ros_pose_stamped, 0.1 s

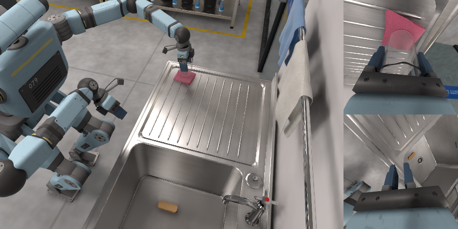R 547 -79 1035, 61 11 -79, 74 -45 50, 17. L 708 380 983, 16 0 -99, 0 100 0, 70. Camera 944 -663 1831, -19 62 -76, 96 29 0
right_pose: {position: {x: 0.5470, y: -0.0789, z: 1.0349}, orientation: {x: 0.798, y: 0.508, z: 0.301, w: 0.123}}
right_gripper: {position: 0.0169}
left_pose: {position: {x: 0.7082, y: 0.3798, z: 0.9830}, orientation: {x: -0.001, y: 0.997, z: 0.001, w: 0.079}}
left_gripper: {position: 0.0705}

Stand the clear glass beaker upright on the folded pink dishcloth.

right_pose: {position: {x: 0.5469, y: -0.0789, z: 1.0350}, orientation: {x: 0.798, y: 0.507, z: 0.301, w: 0.123}}
left_pose: {position: {x: 0.7095, y: 0.3790, z: 0.9739}, orientation: {x: 0.000, y: 0.997, z: 0.000, w: 0.079}}
left_gripper: {position: 0.0656}
